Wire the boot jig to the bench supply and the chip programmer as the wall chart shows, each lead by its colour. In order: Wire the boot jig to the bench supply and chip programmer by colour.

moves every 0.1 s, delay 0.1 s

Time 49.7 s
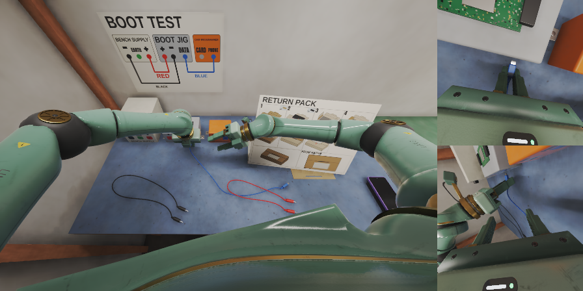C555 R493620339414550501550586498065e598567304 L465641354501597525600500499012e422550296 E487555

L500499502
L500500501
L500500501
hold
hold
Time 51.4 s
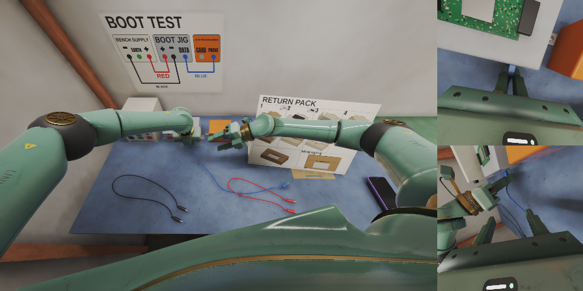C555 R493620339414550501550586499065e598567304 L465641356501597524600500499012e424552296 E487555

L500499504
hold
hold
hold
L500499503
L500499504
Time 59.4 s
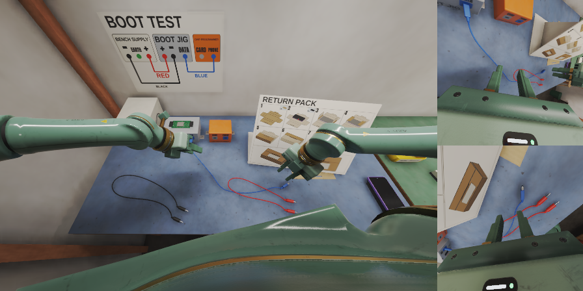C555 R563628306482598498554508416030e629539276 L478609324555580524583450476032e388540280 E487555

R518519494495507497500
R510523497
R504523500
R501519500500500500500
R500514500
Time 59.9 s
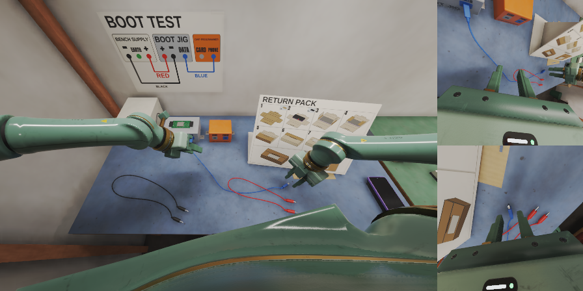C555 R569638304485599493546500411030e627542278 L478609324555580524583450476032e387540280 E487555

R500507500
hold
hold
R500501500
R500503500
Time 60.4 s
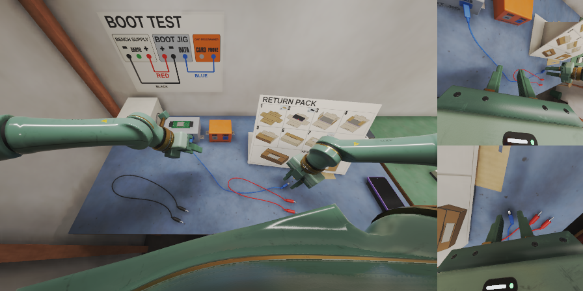C555 R569641305485599493546501411030e627543279 L478609324555580524583450476032e388540280 E487555

R500505500499501499500e497501506
R500506500e497500507
R500507500
R500507500
R500506499
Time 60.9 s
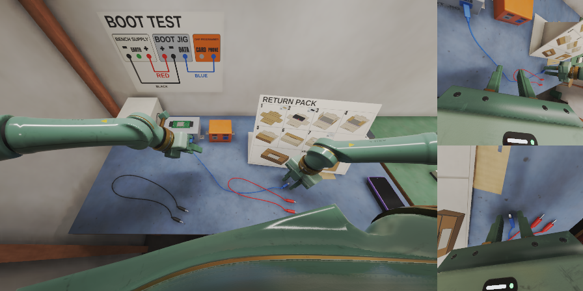C555 R569644305486599492546499411030e626544282 L478609324555580524583450476032e388540280 E487555

R501504500
R501502500
hold
hold
R500500499500501500470
hold
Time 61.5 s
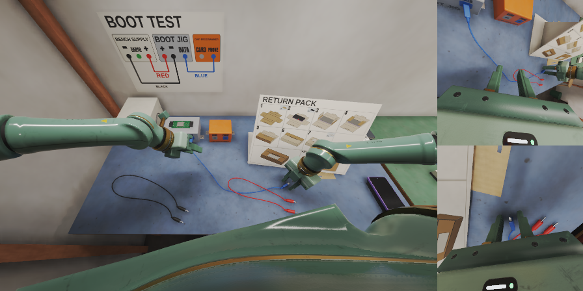C555 R570646305486599492545499411030e625544282 L478609324555580524583450476032e387540280 E487555

hold
R500499500
hold
hold
hold
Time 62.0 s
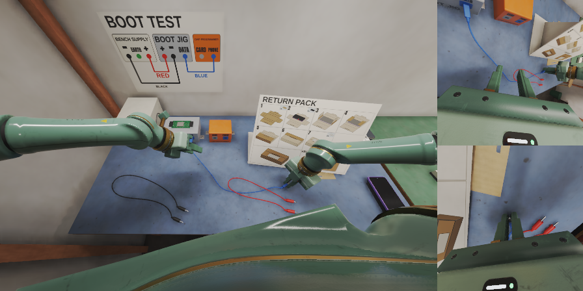C555 R570646305486599492545499411008e625544282 L478609324555580524583450476032e387540280 E487555

hold
R499498500
R498495500
R497492501
R497491501
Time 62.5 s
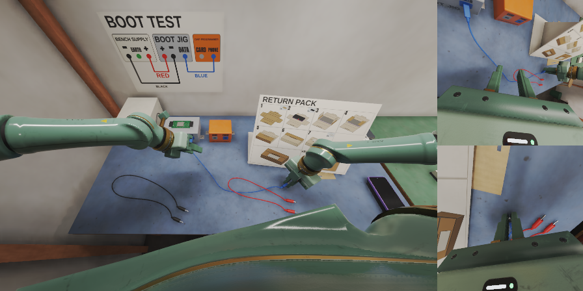C555 R569644305486599492545500411008e625544282 L478609324555580524583450476032e387540280 E487555

R497490501
R497490502
R498492502
R498495501
hold
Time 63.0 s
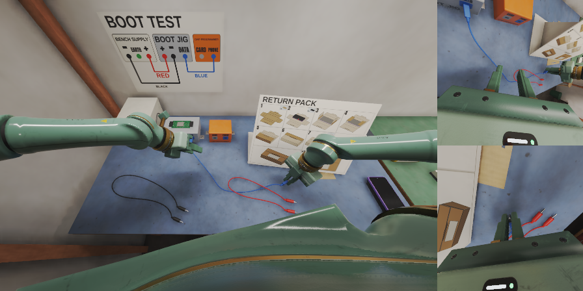C555 R568640306486599492545499411008e626543281 L478609324555580524583450476032e388540280 E487555

hold
hold
R496498502501499501500
R491496504502497501500
R486494506502496501500
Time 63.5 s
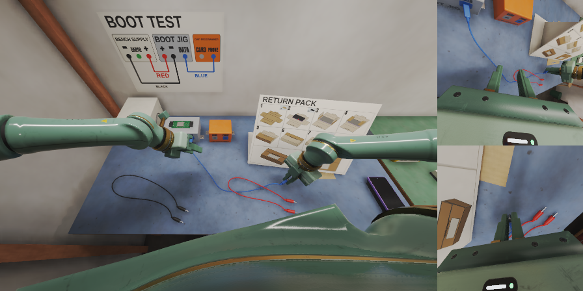C555 R566640306485599493546501411008e626543282 L478609324555580524583450476032e387540280 E487555

R482493509503496502500
R478491512504495503500
R474489513505494503500
R472490512505493504500
R472491511505493505500
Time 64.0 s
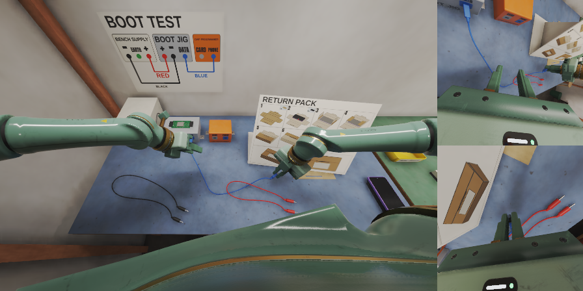C555 R554635313481598499555510417008e621544289 L478609324555580524583450476032e388540280 E487555

R473492511506492505500
R473492511506492506500
R473492511506493506500
R474493510507493506500e490500512
R474493510507492506500
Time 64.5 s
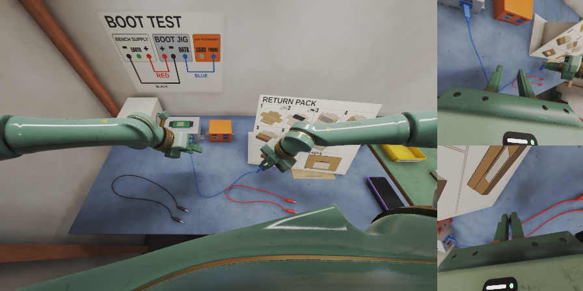C555 R539631319471595506564524427008e616545295 L478609324555580524583450476032e388540280 E487555

R473492510506492507500
R474492509506493507500
R475493508506493507500
R475494507506493507500
R475494506506493508500
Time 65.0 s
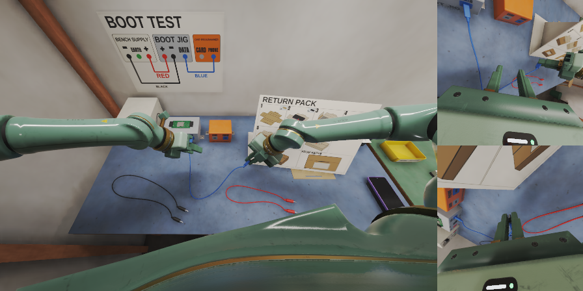C555 R525628324458590512570540440008e611547301 L478609324555580524583450476032e388540280 E487555

R476494506505493508500
R477494506505493508500
R477494506505494508500
R477495505505494509500
R478496505505494509500
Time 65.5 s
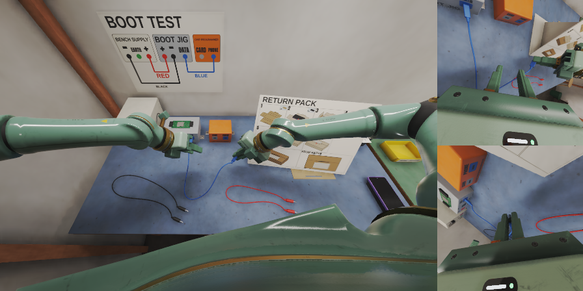C555 R513625327444582514569555453008e607550304 L478609324555580524583450476032e388540280 E487555

R479496504505494509500
R479496503504494509500
R479496504504494509500
R479496504505494509500
R480496504505494509500
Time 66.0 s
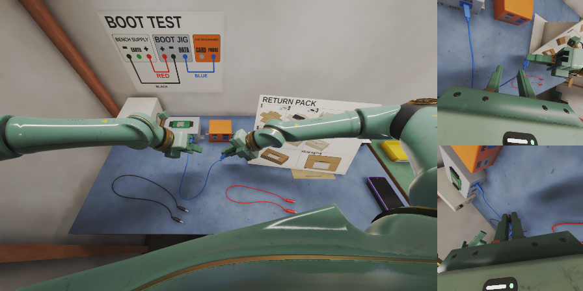C555 R502624330431571513564568465008e604553306 L478609324555580524583450476032e388540280 E487555

R480495503504493509500
R480494503504493509500
R479495504504494509500
R480495504504494509500
R483496504504495507500
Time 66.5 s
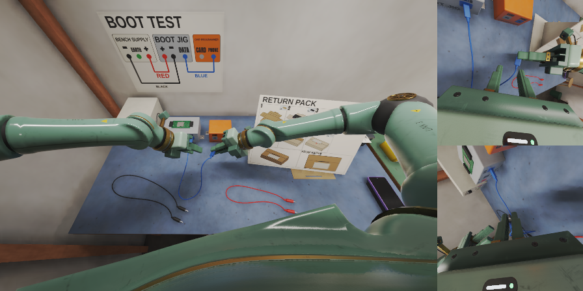C555 R491621332419558509555580478008e597553311 L478609324555580524583450476032e388540280 E487555

R485497503504496507500
R489497502503497505500
R493498501502498504500
R496498501
hold
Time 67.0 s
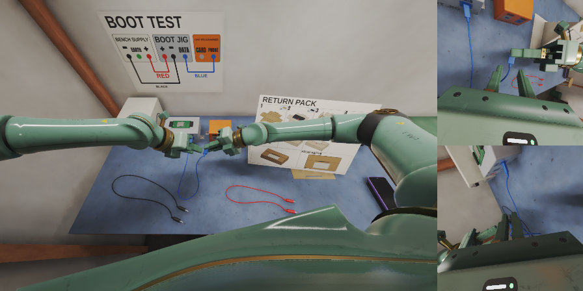C555 R485620334413550507549586486008e594562309 L478609324555580524583450476032e388540280 E487555

hold
R500500499
hold
L501502500
L503504500500501500500
L505506501
L506508502499501500500
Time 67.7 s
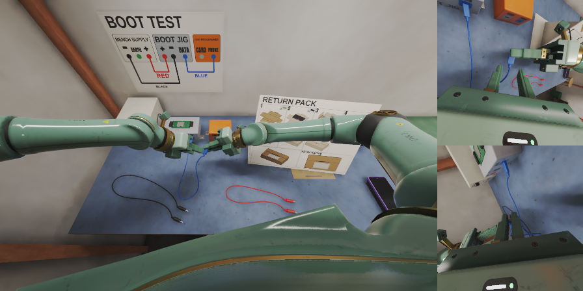C555 R485620334413550507548586486008e594563308 L479611325555580524583450476032e389541281 E487555

L508511503499501500500
L509513504499501500500
L510513503
L510512503500501500500
L508510503
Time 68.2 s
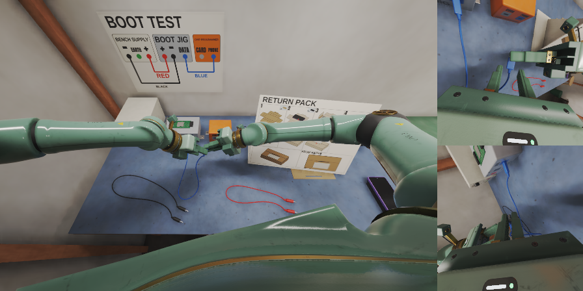C555 R485620334413550507548586486008e594563308 L483616326556580521583449475032e393545284 E487555

L506508502
L504507501
L503505501
hold
hold
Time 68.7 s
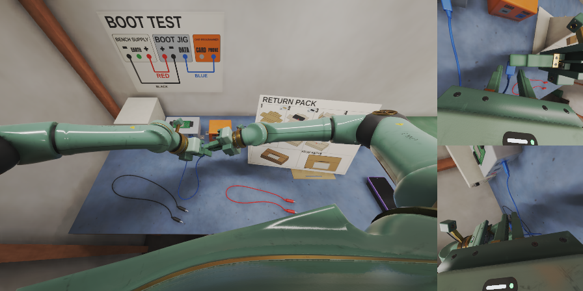C555 R485620334413550507548586486008e594563308 L486621327556580521582449475032e397548286 E487555

L500500499
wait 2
L500499500
L500499501500500500468
hold
L500500500
hold
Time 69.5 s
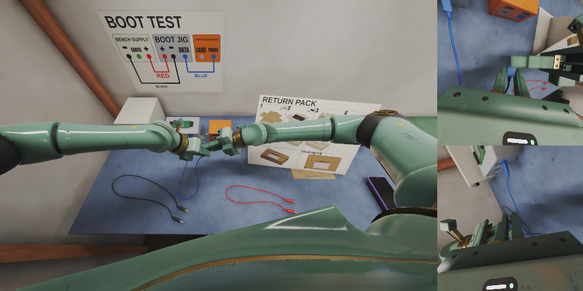C555 R485620334413550507548586486008e594563308 L486621328556580521582449475016e397548286 E487555

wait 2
R500499500500499500540
R500499500500500500540
R500500499500500500531
R500500499
R502499500
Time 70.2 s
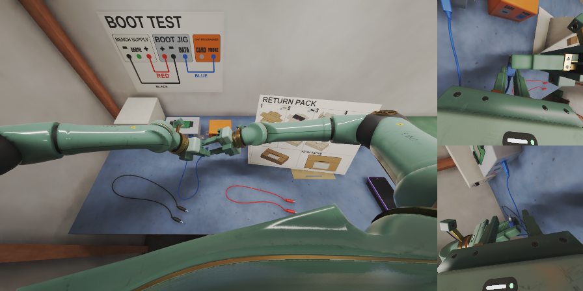C555 R485620334413550506549586486050e594563308 L486621328556580521582449475016e397548286 E487555

R506497501
R511496502
R516494503
R516494503
R514494502
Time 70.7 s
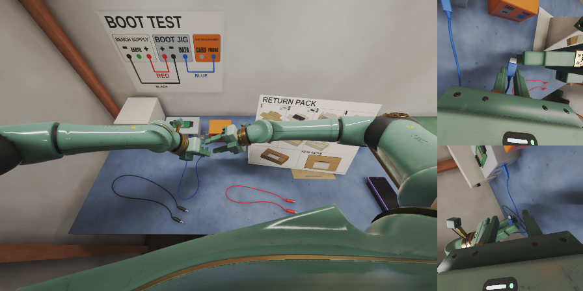C555 R491618335413550506549586486050e599563305 L486621328556580521582449475016e397548286 E487555

R509496501
hold
hold
hold
R504498498500501498500
R510495496500501496500e506481504
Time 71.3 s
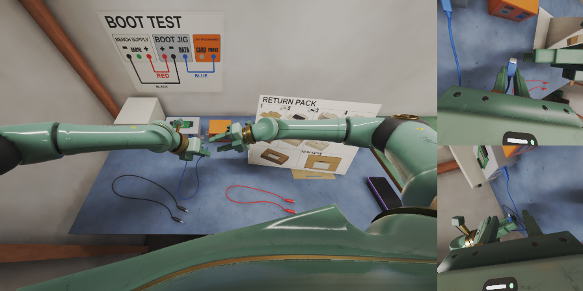C555 R493617336413550506549586486050e601562304 L486621328556580521582449475016e397548286 E487555

R515492494499502494500
R519491493498503492500 L500500500
R524488491498504489500 L501501501500499501500
R528485489498504487500 L503503503500498503500
R530484488498505487500 L506505505501498505500
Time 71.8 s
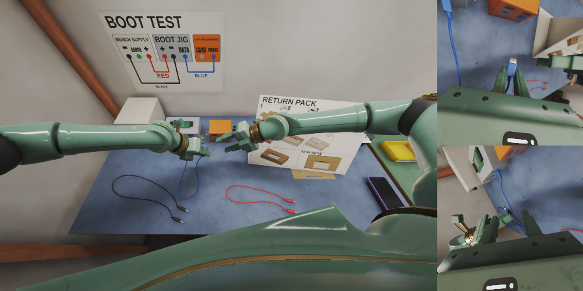C555 R504612332422562510560578481050e608544304 L486622328555581522583450476016e398548286 E487555

R531484488497505487500 L509506506501497506500
R531483489497504486500 L510508509501496508500
R530483488497504487500 L511510511501495509500
R529481488497504487500 L512510512502495509500
R529480489497505488500 L513509511502495510500
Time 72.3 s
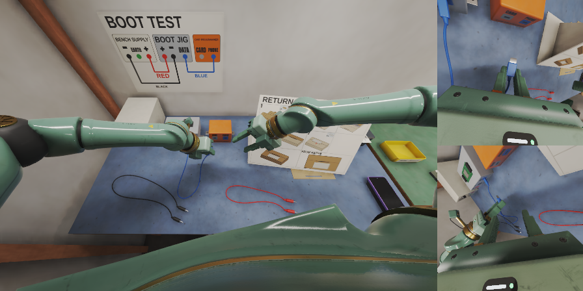C555 R520603325440579512574561472050e618534295 L492627333542587526590462481016e410549292 E487555

R530479490497505488500 L513509510501495510500
R530478490496504488500 L513510510501495510500
R530477490496504489500 L512510510502495510500
R530477490496505489500 L512510510502495510500
R530476490496505489500 L513510510501495509500e537501505
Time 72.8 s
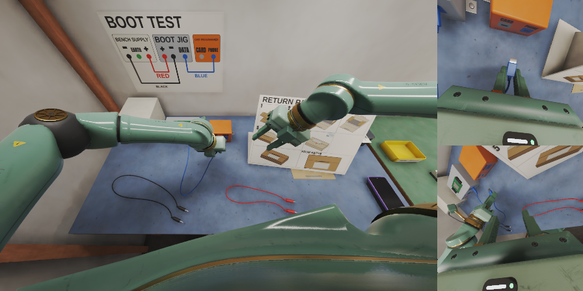C555 R534593321457589512581545463050e623531287 L498632338525592531597478488016e424550296 E487555

R530475490495504489500 L513509510501495509500
R530475488495504489500 L512508511502496509500
R529474487496504489500 L512509512502496509500
R529474488496505489500 L510508514501497507500
R530474489496505489500 L507507515501498505500
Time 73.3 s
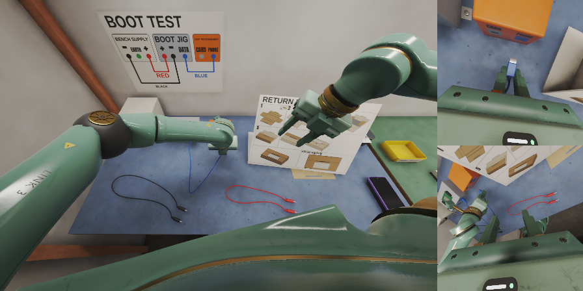C555 R552578314477597508584524452050e628529277 L505637345505594534600496497016e448554296 E487555

R530475489495504489500 L503505515e517514493
R529475489495504490500 L501503513e510514494
R526478490496504491500 L500503510
R522482492497503492500 L500502507
R517486494497502493500
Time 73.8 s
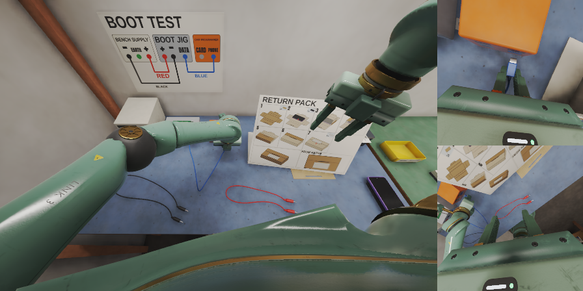C555 R566566309493600504582508444050e630529273 L507640352501594535600499498016e454559293 E487555

R511489495498502495500 L500500501
R505494497
hold
R501499499
hold
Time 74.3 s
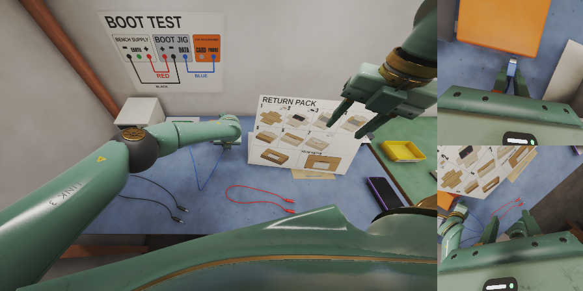C555 R571562307500600501581501441050e630529272 L507640353502594535600499498016e454559293 E487555

hold
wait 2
L499500501
L499499502
L500499502
L500499502
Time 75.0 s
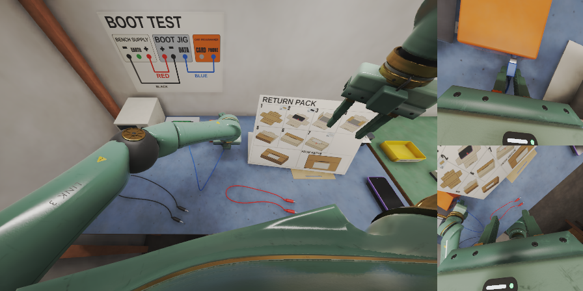C555 R571562307500600501581500441050e630529272 L507640353502594535600499498016e455559293 E487555

L500500502
L500500502
L500500502
L500500503
hold
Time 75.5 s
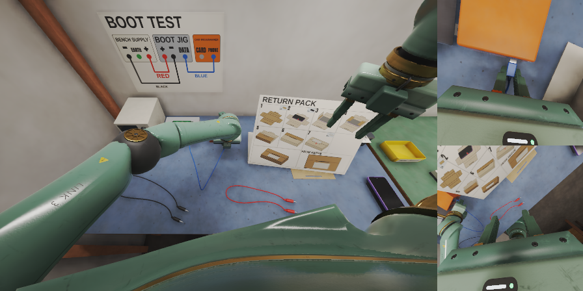C555 R571562307500600501581500441050e630529272 L507640354502594535600499498016e456560293 E487555

L499500503
hold
L500501503
hold
hold
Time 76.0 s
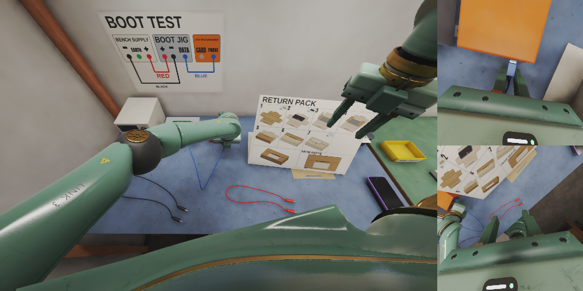C555 R571562307500600501581501441050e630529272 L507640355501594535600499498016e457560292 E487555

L500501502500500500500
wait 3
L500500503
hold
R500500501 L500500504
L500500505
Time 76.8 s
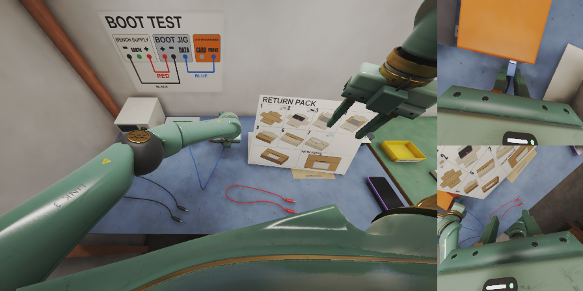C555 R571562307500600501581501441050e630529272 L507640355501594535600499498016e457560292 E487555

L500500506
L500500505
L500500504
L500499505
hold
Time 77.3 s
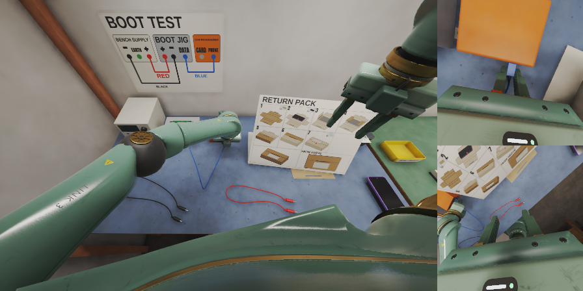C555 R571562307500600501581501441050e630529273 L507640356501594535600499498016e458561292 E487555

L500499506
hold
hold
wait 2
L500499507
hold
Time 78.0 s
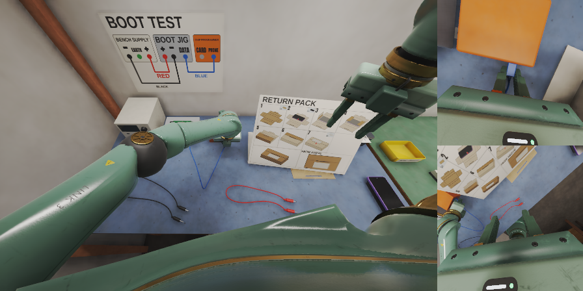C555 R571562307500600501581501441050e630529273 L507640357501594534600499498016e459561292 E487555

L500500508
hold
hold
hold
L500500507
L500500505
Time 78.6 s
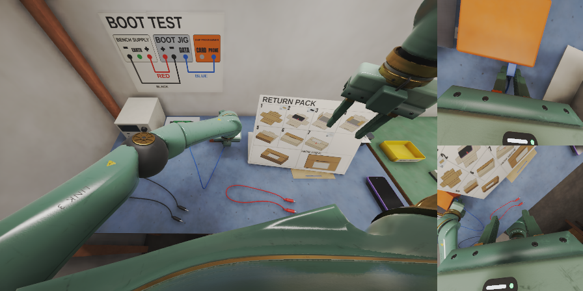C555 R571562307500600501581501441050e630529273 L507640357501594534600500498016e460561292 E487555

L500500503
L500499501
L500499499
L500499498
hold
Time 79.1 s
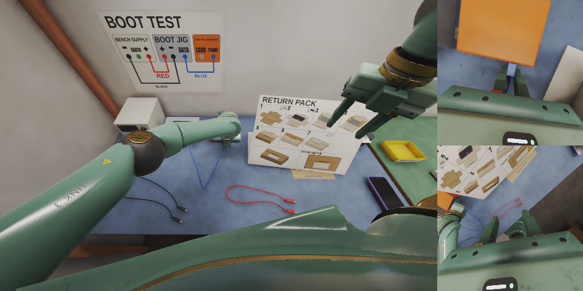C555 R571562307500600501581500441050e630529272 L507640356501594535600499498016e457560292 E487555

hold
L500499498500500500514
hold
hold
hold
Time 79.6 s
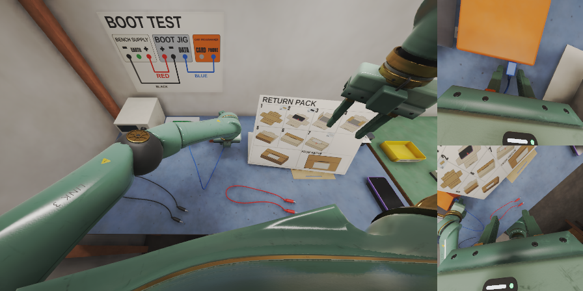C555 R571562307500600501581501441050e630529272 L507640355502594535600499498030e457560292 E487555

L499499500
L499496498
L500491496
L500485494
L500481493
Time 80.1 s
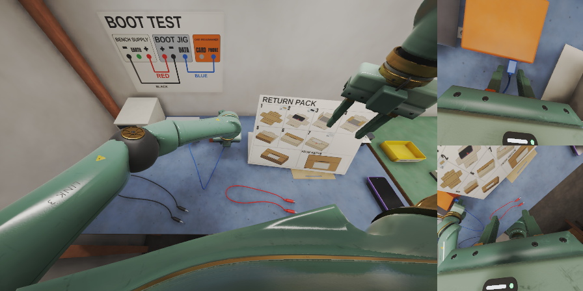C555 R571562307500600501581501441050e630529272 L507637354501594535600499498030e453558294 E487555

L499479493
L500481493
L500485494e494486505
L499489496
L499494498
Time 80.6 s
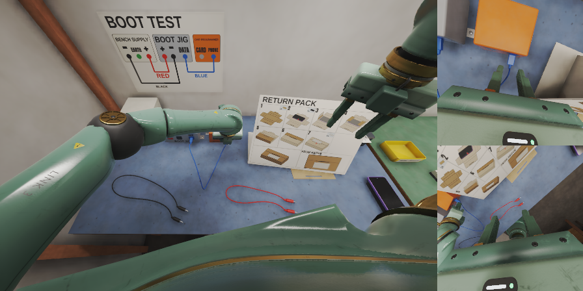C555 R571562307500600501581500441050e630529272 L506628351501593536600499498030e448550297 E487555

hold
hold
hold
L498499496500502500500
L496499493500505500500
L493499490500508500500
